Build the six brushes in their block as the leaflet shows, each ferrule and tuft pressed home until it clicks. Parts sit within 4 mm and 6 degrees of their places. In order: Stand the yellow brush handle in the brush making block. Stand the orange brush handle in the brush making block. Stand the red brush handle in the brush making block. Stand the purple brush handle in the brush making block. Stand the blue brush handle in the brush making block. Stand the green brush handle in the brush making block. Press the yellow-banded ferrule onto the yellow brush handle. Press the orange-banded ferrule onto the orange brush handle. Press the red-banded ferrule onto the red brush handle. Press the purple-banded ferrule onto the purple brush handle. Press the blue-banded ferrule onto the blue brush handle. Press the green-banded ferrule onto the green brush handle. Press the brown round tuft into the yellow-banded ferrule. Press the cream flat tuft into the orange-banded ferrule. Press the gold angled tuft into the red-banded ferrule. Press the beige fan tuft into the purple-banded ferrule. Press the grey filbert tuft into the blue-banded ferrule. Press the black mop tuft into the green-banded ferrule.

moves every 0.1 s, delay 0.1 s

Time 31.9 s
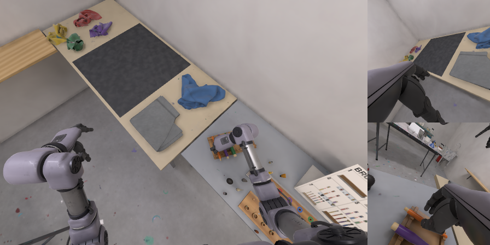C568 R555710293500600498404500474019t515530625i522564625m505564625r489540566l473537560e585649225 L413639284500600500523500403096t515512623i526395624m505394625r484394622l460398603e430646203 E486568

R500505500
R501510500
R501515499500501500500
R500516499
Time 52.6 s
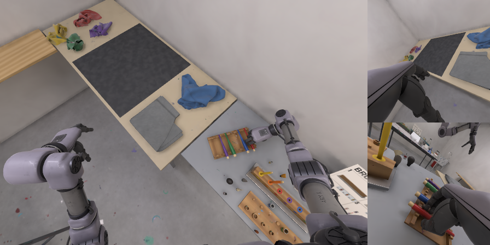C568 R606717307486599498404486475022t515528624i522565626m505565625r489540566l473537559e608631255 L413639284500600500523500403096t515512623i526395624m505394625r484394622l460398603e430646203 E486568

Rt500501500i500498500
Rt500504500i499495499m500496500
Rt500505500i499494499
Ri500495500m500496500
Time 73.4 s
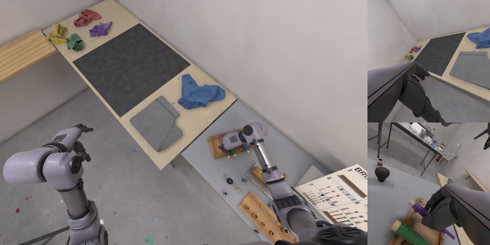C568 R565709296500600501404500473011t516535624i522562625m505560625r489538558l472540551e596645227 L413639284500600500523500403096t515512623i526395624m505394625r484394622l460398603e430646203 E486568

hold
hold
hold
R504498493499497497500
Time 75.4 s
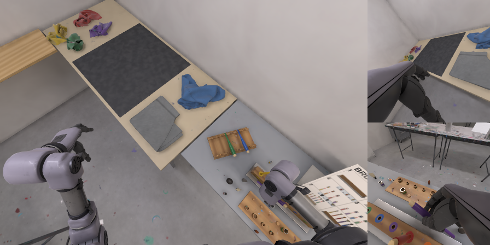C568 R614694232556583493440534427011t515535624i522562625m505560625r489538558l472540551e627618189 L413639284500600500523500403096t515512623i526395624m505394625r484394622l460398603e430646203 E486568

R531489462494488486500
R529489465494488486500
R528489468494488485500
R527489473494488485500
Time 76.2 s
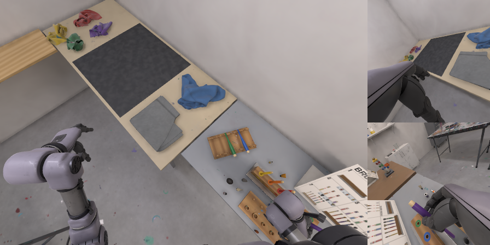C568 R638684209583555507485535408011t515535624i522562625m505560625r489538558l472540551e616611166 L413639284500600500524500403096t515512623i526395624m505394625r484394622l460398603e430646203 E486568

R511493496494487485500
R508495501494488486500
R506496505494488486500
R502497510494487485500
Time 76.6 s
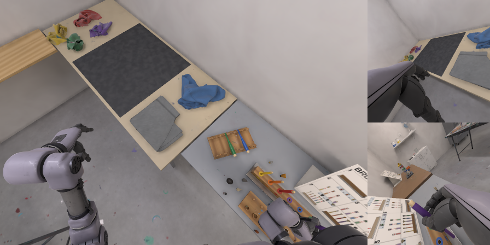C568 R643681208591538519508527404011t515535624i522562625m505560625r489538558l472540551e606614161 L413639284500600500524500403096t515512623i526395624m505394625r484394622l460398603e430646203 E486568

R499497514495487486500
R496499519495487486500
R495500522494487486500
R492503525494487486500
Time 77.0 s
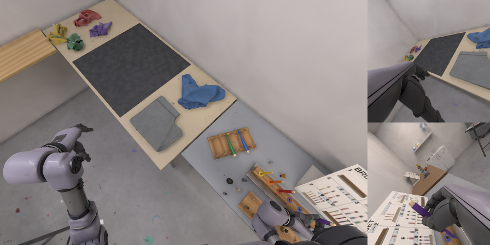C568 R643679215592521533531515406011t515535624i522562625m505560625r489538558l472540551e598621161 L413639284500600500524500403096t515512623i526395624m505394625r484394622l460398603e430646203 E486568

R491505527494487486500
R491509525495488487500
R492512522495489488500
R494514513497493492500
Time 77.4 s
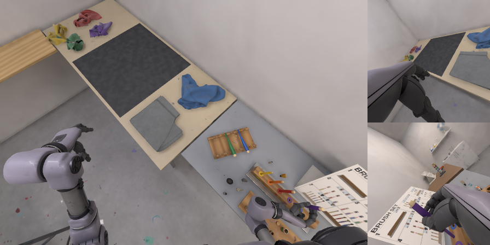C568 R639681226587507548548500412011t515535624i522562625m505560625r489538558l472540551e592629167 L413639284500600500524500403096t515512623i526395624m505394625r484394622l460398603e430646203 E486568

R498513505
R500509501
hold
hold
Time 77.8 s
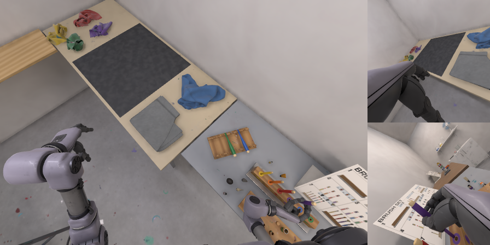C568 R638685229585503552552496415011t515535624i522562625m505560625r489538558l472540551e589634172 L413639284500600500524500403096t515512623i526395624m505394625r484394622l460398603e430646203 E486568

hold
R500501499
R500502499
R499503500
R499503500
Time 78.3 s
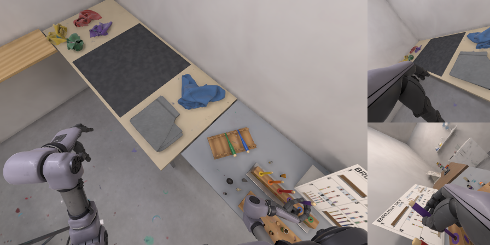C568 R638686229585503552552496415011t515535624i522562625m505560625r489538558l472540551e589634172 L413639284500600500523500403096t515512623i526395624m505394625r484394622l460398603e430646203 E486568

hold
R500502499
hold
R500501500
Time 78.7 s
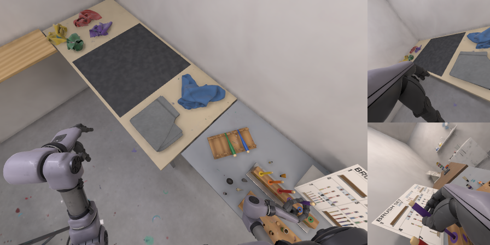C568 R638687229585503552552496415011t515535624i522562625m505560625r489538558l472540551e588634172 L413639284500600500523500403096t515512623i526395624m505394625r484394622l460398603e430646203 E486568

R500501500
hold
R500502500
R500502500
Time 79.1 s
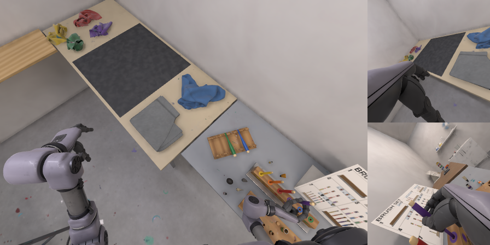C568 R638687229585503552552496415011t515535624i522562625m505560625r489538558l472540551e588634172 L413639284500600500523500403096t515512623i526395624m505394625r484394622l460398603e430646203 E486568

R500503500
R500504500
R500505501
R500506501
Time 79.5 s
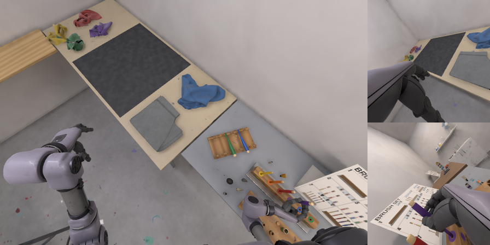C568 R638689229585503552552496415011t515535624i522562625m505560625r489538558l472540551e588635173 L413639284500600500523500403096t515512623i526395624m505394625r484394622l460398603e430646203 E486568

R500506500
R500506500
R500505500
R500505500
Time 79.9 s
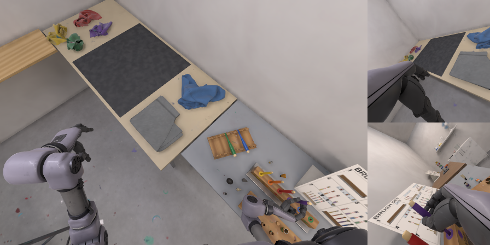C568 R638691229585503552552496415011t515535624i522562625m505560625r489538558l472540551e587636175 L413639284500600500524500403096t515512623i526395624m505394625r484394622l460398603e430646203 E486568

R500506500
R500506500
R500506500
R500506500
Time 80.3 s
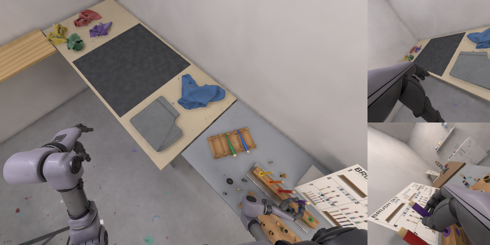C568 R638694229585503552552496415011t515535624i522562625m505560625r489538558l472540551e586637176 L413639284500600500523500403096t515512623i526395624m505394625r484394622l460398603e430646203 E486568

R500506500
R500505500
R500505500
R500505500
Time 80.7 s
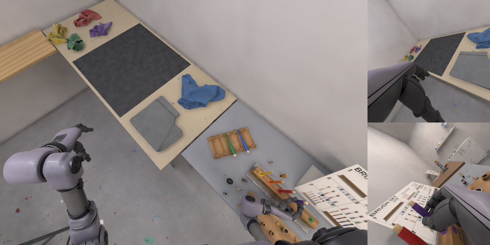C568 R638696229585503552552496415011t515535624i522562625m505560625r489538558l472540551e585638178 L413639284500600500523500403096t515512623i526395624m505394625r484394622l460398603e430646203 E486568

R500505500
hold
R500500500
hold
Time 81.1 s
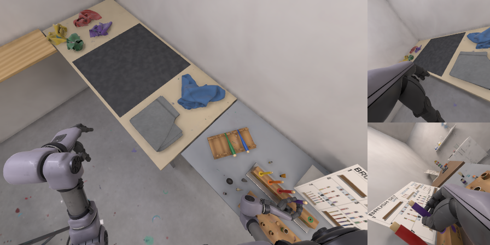C568 R638697229585503552552496415011t515535624i522562625m505560625r489538558l472540551e585639179 L413639284500600500523500403096t515512623i526395624m505394625r484394622l460398603e430646203 E486568

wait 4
Rt501514495i499493498m500494497
Rt500505498i500497499m500497499
Rt500499500i500501500m500501500
hold
Ri500501500m500501500
Rt500499500i500501500m500501500
Rt500498500i500503500m500503500
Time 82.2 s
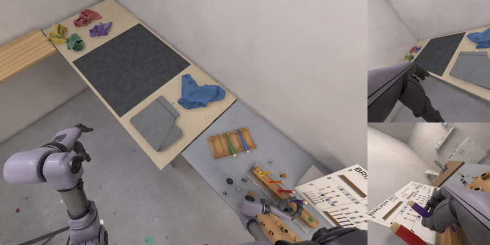C568 R638697229585503552552496415015t515533625i522564625m505562625r489538558l472540551e585639178 L413639284500600500523500403096t515512623i526395624m505394625r484394622l460398603e430646203 E486568

Rt500492500i501506500m500506500r500501502l500499502
Rt500494500m500505500r500501504l501498505
Ri500502500r500502506l501497506
R499500500i500499500l500498505
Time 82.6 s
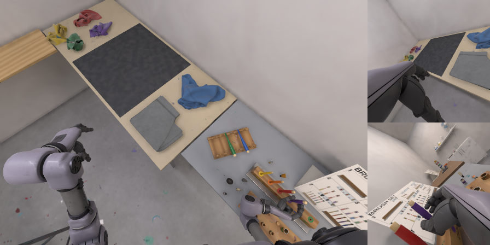C568 R638697229585503552552496415027t515527625i522569625m505567625r489538561l473539554e585639178 L413639284500600500523500403096t515512623i526395624m505394625r484394622l460398603e430646203 E486568

R493499496r500501503l500500504
R486499492r500501502
R485500491502503504500
R488501493504508508500l500500501
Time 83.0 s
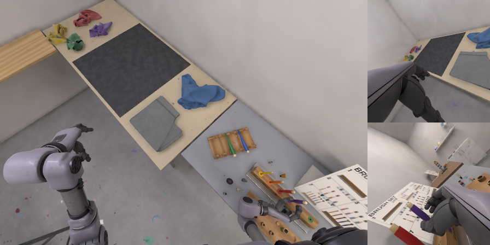C568 R634697227586504551552496414026t515526625i522568625m505568625r489540565l473538559e583639177 L413639284500600500523500403096t515512623i526395624m505394625r484394622l460398603e430646203 E486568

R489501496505511511500
R488502497505512513500
R486503497505513514500
R486503497506513514500
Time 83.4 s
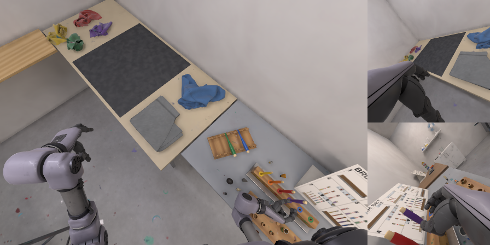C568 R629698224591516538537510408026t515526625i522568625m505568625r489540566l473538560e580638174 L413639284500600500524500403096t515512623i526395624m505394625r484394622l460398603e430646203 E486568

R485503498506513514500
R485502497505513513500
R485502498506513513500
R485503499506513513500
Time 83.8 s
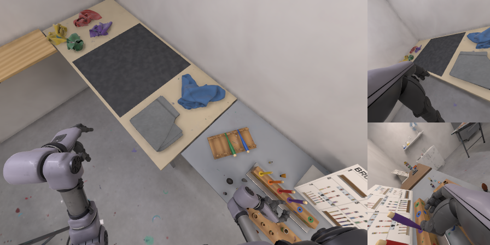C568 R623700223592531523516523404026t515526625i522568625m505568625r489540566l473538560e577638173 L413639284500600500523500403096t515512623i526395624m505394625r484394622l460398603e430646203 E486568

R485503500506513514500
R485502500505513514500
R485502501505513514500
R486502502506514513500
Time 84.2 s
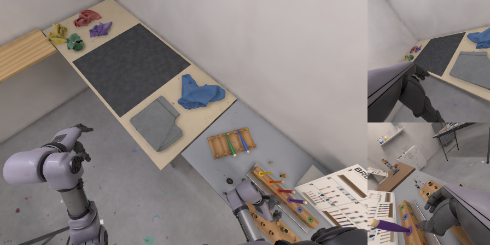C568 R616702222587548509492532406026t515526625i522568625m505568625r489540566l473538560e577638173 L413639284500600500523500403096t515512623i526395624m505394625r484394622l460398603e430646203 E486568

R487501503506514513500
R487501503505513513500
R487501503505513514500
R487501504506513514500
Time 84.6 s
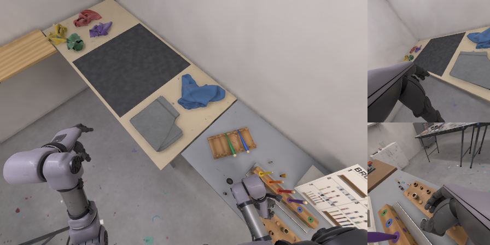C568 R610703222577564498468536412026t515526625i522568625m505568625r489540566l473538560e581638174 L413639284500600500523500403096t515512623i526395624m505394625r484394622l460398603e430646203 E486568

R489500506506513514500
R489500507506513514500
R489500508506513514500
R489501509506513514500
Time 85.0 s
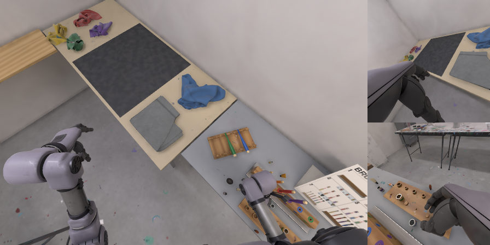C568 R604704225562578491446534424026t515526625i522568625m505568625r489540566l473538560e592635176 L413639284500600500523500403096t515512623i526395624m505394625r484394622l460398603e430646203 E486568

R490501510505513514500
R490500512505513514500
R490499513506514514500
R490499515506514515500
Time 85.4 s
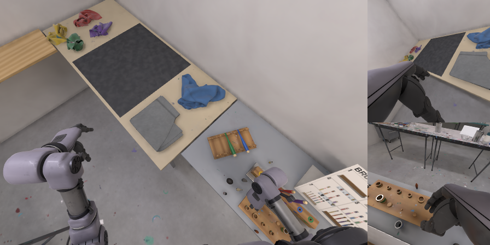C568 R598704229544589488427528438026t515526625i522568625m505568625r489540566l473538560e609629180 L413639284500600500523500403096t515512623i526395624m505394625r484394622l460398603e430646203 E486568

R491498517506514515500
R492497520506514514500
R492497523506513514500
R493497527506513514500
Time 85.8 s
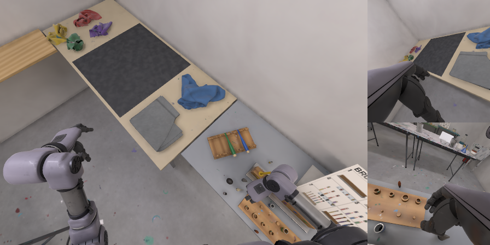C568 R593703236523597489412516455026t515526625i522568625m505568625r489540566l473538560e629617189 L413639284500600500523500403096t515512623i526395624m505394625r484394622l460398603e430646203 E486568

R494495534506514514500
R496494541506513514500
R497493549505508509500
R498493555
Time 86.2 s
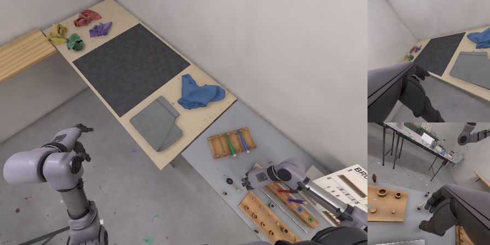C568 R590701251503600494404501472026t515526625i522568625m505568625r489540566l473538560e640607203 L413639284500600500523500403096t515512623i526395624m505394625r484394622l460398603e430646203 E486568

R499494558
R502494559
R506496557
R509499557
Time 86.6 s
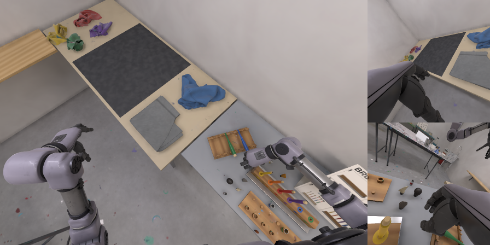C568 R590698275501600495404500473026t515526625i522568625m505568625r489540566l473538560e635617215 L413639284500600500524500403096t515512623i526395624m505394625r484394622l460398603e430646203 E486568

R510503556
R511508553
R509516544
R507522532
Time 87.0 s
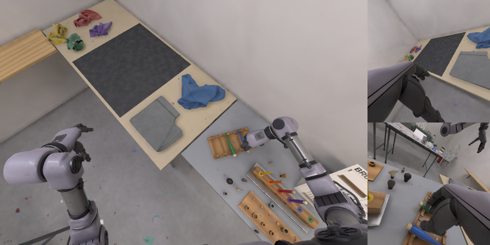C568 R594700298501600495404499473026t515526625i522568625m505568625r489540566l473538560e622629230 L413639284500600500524500403096t515512623i526395624m505394625r484394622l460398603e430646203 E486568

R504522516
R503520506
R502513501
hold
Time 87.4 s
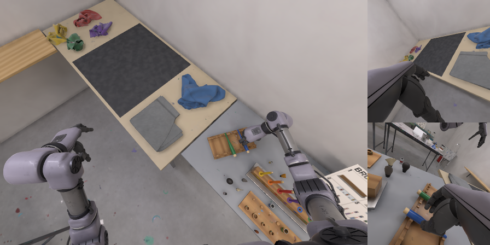C568 R596708304501600495404499473026t515526625i522568625m505568625r489540566l473538560e611635241 L413639284500600500524500403096t515512623i526395624m505394625r484394622l460398603e430646203 E486568

hold
hold
R500505500
R500511500500499500500
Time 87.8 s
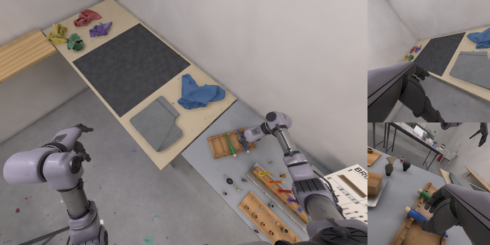C568 R596709304502600496404500473026t515526625i522568625m505568625r489540566l473538560e611635241 L413639284500600500523500403096t515512623i526395624m505394625r484394622l460398603e430646203 E486568

R500514500
R500515500
R501513500
R500509500
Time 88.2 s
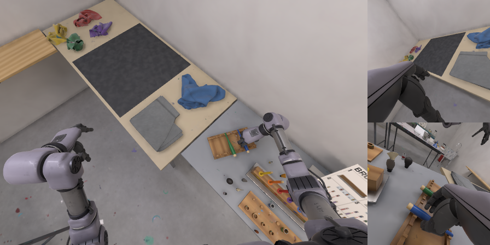C568 R596715304501600496404500472026t515526625i522568625m505568625r489540566l473538560e607637243 L413639284500600500524500403096t515512623i526395624m505394625r484394622l460398603e430646203 E486568

R500504500
hold
hold
Rt500503500i500499500m500498500
Rt500506500i500496500m500495500
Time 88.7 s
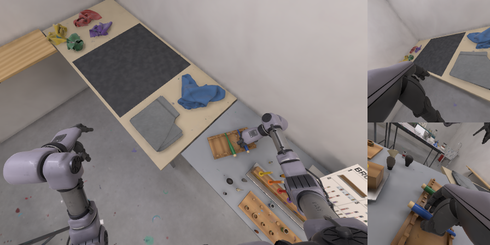C568 R596717304501600496404500472026t515526625i522568625m505568625r489540566l473538560e606637244 L413639284500600500523500403096t515512623i526395624m505394625r484394622l460398603e430646203 E486568

Ri500496500
Rt500505500i500495500m500495500
Rt500504500i500495500m500495500
Rt501506498i500498499m500498499
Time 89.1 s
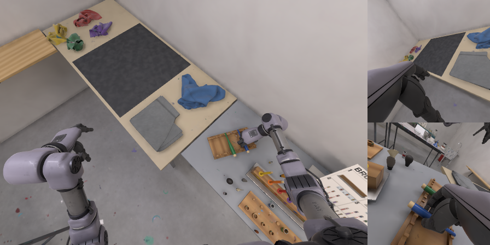C568 R596717304502600496404500472016t515531625i522563625m505563625r489540566l473538560e606637244 L413639284500600500523500403096t515512623i526395624m505394625r484394622l460398603e430646203 E486568

Rt502518493i499493497m500493496r500500498l500500498
Rt503527488i499489495m500489494r500500497
Rt502523491i499488496m500490495l500500497
Rt503525489i499486495m500488494r500500497
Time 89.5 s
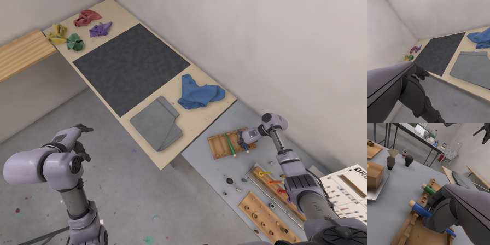C568 R596717304502600496404500472013t515535623i522563625m505562625r489540564l473538558e606637244 L413639284500600500523500403096t515512623i526395624m505394625r484394622l460398603e430646203 E486568

Rt503527489i499485495m500486494r500500497l500500498
Rt503526489m500487494l500500498
Rr500500497l500500498
R500496500t503525489i499486495l500500498
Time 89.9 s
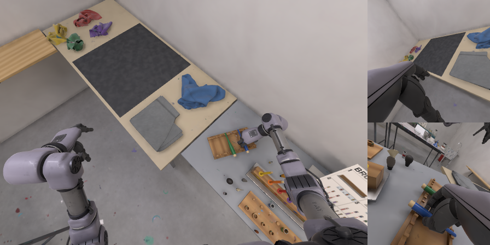C568 R596717304502600496404500472012t515535624i522563625m505562625r489540560l473538555e606637244 L413639284500600500523500403096t515512623i526395624m505394625r484394622l460398603e430646203 E486568

R500491500t503524490i499487496m500488495r500501497l500501498
R501487499t503523491m500489495l500501498
R501485499
R500487500t503522492r500501499l500501498
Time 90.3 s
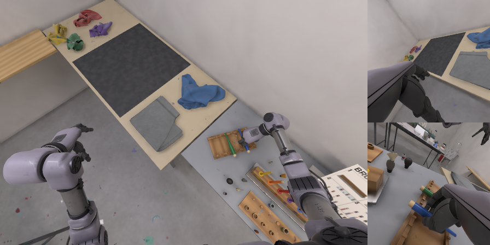C568 R596713304502600496404501472013t515535624i522563625m505562625r488541557l473539553e608636242 L413639284500600500523500403096t515512623i526395624m505394625r484394622l460398603e430646203 E486568

R500490500t503521492i499488496r500501499
R500495500r500501499
Rt503521492i499489496m500490496r500501499l500501499
hold
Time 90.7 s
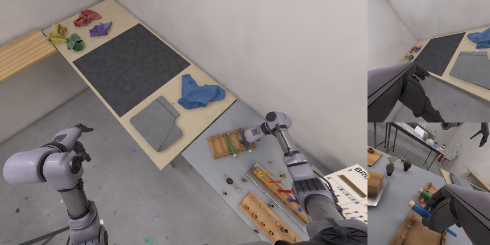C568 R596709304502600496404500472013t515534624i522563625m505562625r488542556l472540551e611635241 L413639284500600500523500403096t515512623i526395624m505394625r484394622l460398603e430646203 E486568

Rt503520492
Rr500496502
hold
Rr500496502
Rr500498501
